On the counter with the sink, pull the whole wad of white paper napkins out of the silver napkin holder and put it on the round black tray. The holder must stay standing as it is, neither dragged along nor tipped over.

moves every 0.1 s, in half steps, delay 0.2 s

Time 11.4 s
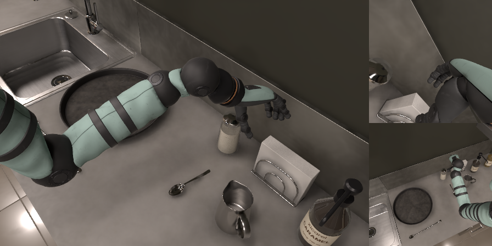C547 R546638374542587472575484564066t515507625i524587625m505588625r486588622l463588609e435619336

R529516487467502485500
R527514489469504487500
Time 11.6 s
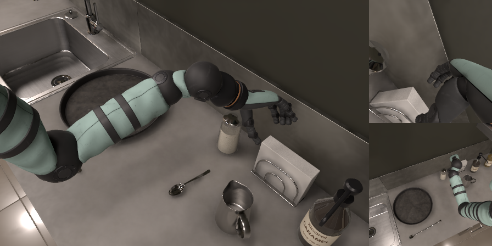C547 R550640371547580462574487566066t515507625i524587625m505588625r486588622l463588609e437618338

R523514488469504487500
R519512492471502489500
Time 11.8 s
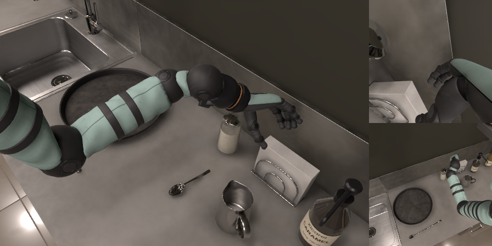C547 R552641370549574455574491566066t515507625i524587625m505588625r486588622l463588609e438617339

R513510493477502492500
R511506495483502492500
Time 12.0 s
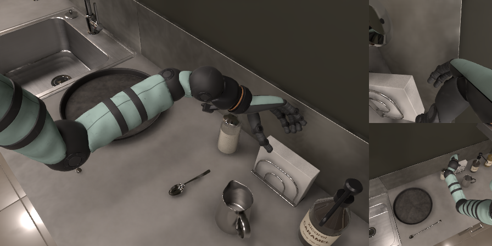C547 R555642368552566446575495566066t515507625i524587625m505588625r486588622l463588609e439616341

R506506497486500495500
hold
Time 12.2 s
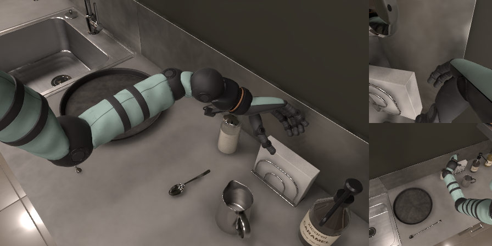C547 R556643367553560440575498566066t515507625i524587625m505588625r486588622l463588609e440615343

hold
hold
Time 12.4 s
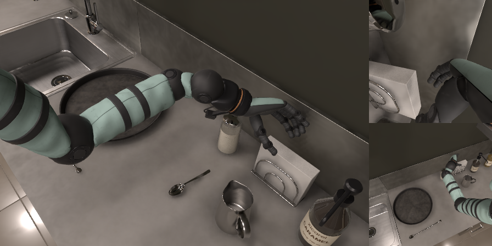C547 R557643367554556438575500566066t515507625i524587625m505588625r486588622l463588609e441615344

R509518493
R517536486
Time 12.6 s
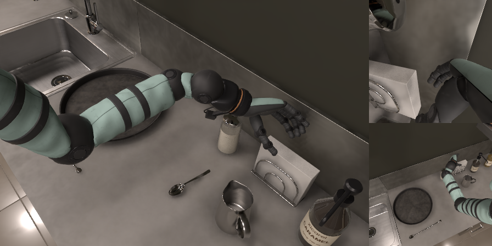C547 R557643367554556438575500566066t515507625i524587625m505588625r486588622l463588609e441615344

R522544480
R518542482
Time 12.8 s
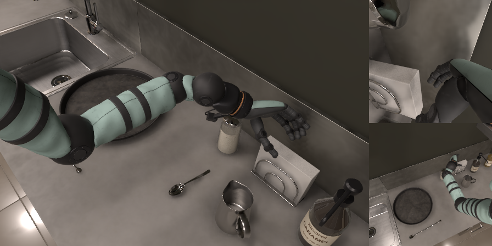C547 R558646366554556438576500566066t515507625i524587625m505588625r486588622l463588609e441615344

R514534485
R509524491
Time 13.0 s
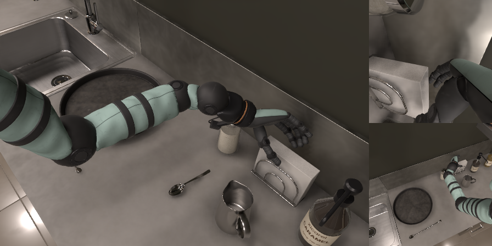C547 R561652363554556438576500566066t515507625i524587625m505588625r486588622l463588609e443614342

R504512496
hold
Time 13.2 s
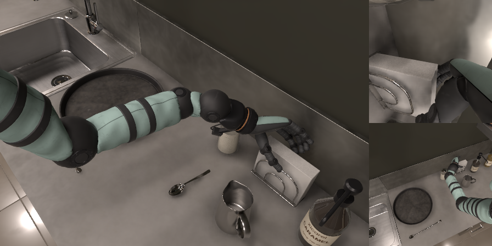C547 R562654362554556438575500566066t515507625i524587625m505588625r486588622l463588609e443614342

R500500500
hold
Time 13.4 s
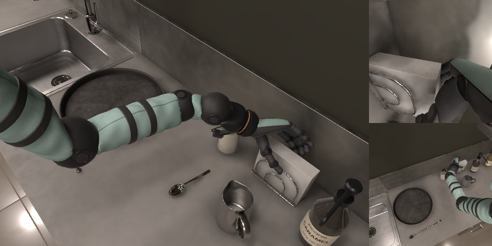C547 R562655362554556438575500566066t515507625i524587625m505588625r486588622l463588609e443614342

Ri500497501m500498500r500498500l500498500
Rt500504500i499494501m500495500r500495500l501495500
Rm500495500l501495500
Ri500496500m500495500r500495500l501495500
